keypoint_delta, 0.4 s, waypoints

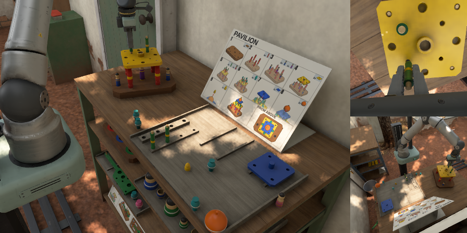R -185 488 1186, 0 100 0, 22 0 -97, 13. Base. Camera 1533, 0 59 81, 100 0 0

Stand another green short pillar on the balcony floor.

R500501502501500495499500504 B500500500
